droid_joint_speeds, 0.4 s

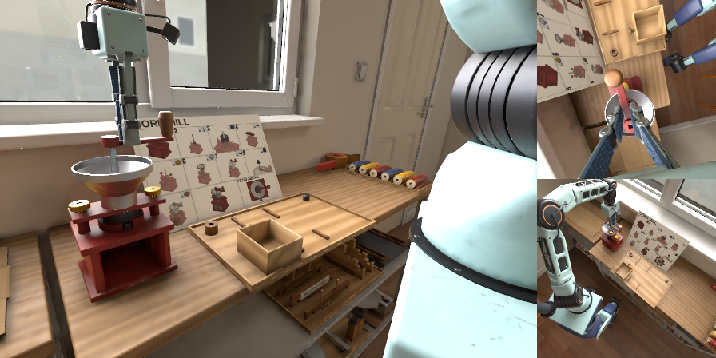R joints -30 32 -37 87 21 67 95, 560 38 269, 0 0 -100, -96 28 0, 15. Torso joints 330. Base. Camera 101 312 358, 49 -81 -32, -84 -53 5

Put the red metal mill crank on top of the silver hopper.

[0.00, 0.01, 0.00, 0.01, 0.00, -0.01, 0.00, 1.00, 0.000, 0.000, 0.000, 0.000]
